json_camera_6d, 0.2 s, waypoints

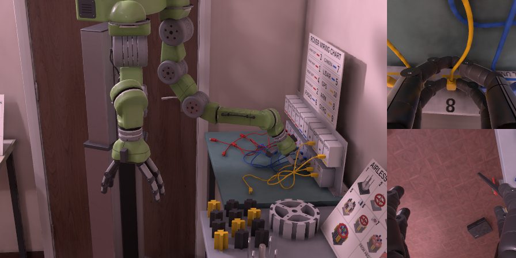R -159 160 1289, -1 93 37, 96 11 -27, 126, tips 18 -74 147, 18 74 147, -18 74 147, -18 -74 147. L 444 151 2035, 58 76 30, -6 -33 94, 0, tips 19 5 145, 18 -4 145, -18 -12 146, -18 13 146. Base. Camera 918, 1 -93 -37
{"right": {"position": [-0.159, 0.160, 1.289], "rotation": [0.291, -0.350, 0.891, 0.957, 0.115, -0.267], "gripper": 0.126, "thumb": [0.018, -0.074, 0.147], "index": [0.018, 0.074, 0.147], "middle": [-0.018, 0.074, 0.147], "ring": [-0.018, -0.074, 0.147]}, "left": {"position": [0.444, 0.151, 2.035], "rotation": [-0.813, 0.563, 0.148, -0.057, -0.330, 0.942], "gripper": 0.000, "thumb": [0.019, 0.005, 0.145], "index": [0.018, -0.004, 0.145], "middle": [-0.018, -0.012, 0.146], "ring": [-0.018, 0.013, 0.146]}, "base": [0.000, 0.000, 0.000]}

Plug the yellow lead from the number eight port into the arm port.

{"right": {"position": [-0.159, 0.160, 1.289], "rotation": [0.291, -0.349, 0.891, 0.957, 0.115, -0.267], "gripper": 0.126, "thumb": [0.018, -0.074, 0.147], "index": [0.018, 0.074, 0.147], "middle": [-0.018, 0.074, 0.147], "ring": [-0.018, -0.074, 0.147]}, "left": {"position": [0.451, 0.148, 2.035], "rotation": [-0.812, 0.565, 0.148, -0.057, -0.329, 0.943], "gripper": 0.000, "thumb": [0.019, -0.023, 0.127], "index": [0.018, 0.035, 0.116], "middle": [-0.018, 0.030, 0.117], "ring": [-0.018, -0.030, 0.118]}, "base": [0.000, 0.000, 0.000]}
